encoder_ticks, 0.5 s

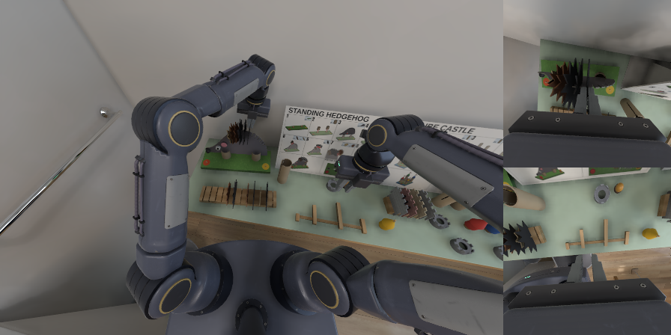R joints -20 -12 -18 119 -24 75 21, 293 -284 226, 0 0 -100, -19 -98 0, 16. L joints -32 50 -2 56 -27 81 29, 577 3 234, 16 13 -98, -8 -99 -14, 2. Torso joints 479. Base. Head 0 54. Camera 45 -1 682, 58 0 -81, 0 -100 0
1815,1915,1846,3403,1772,2897,2289,16,1683,2617,2022,2681,1745,2973,2381,2,479,0,0,2048,2047,2668

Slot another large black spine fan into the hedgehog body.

1815,1916,1846,3403,1772,2897,2289,16,1687,2615,2021,2701,1744,2954,2384,0,478,0,0,2048,2046,2667
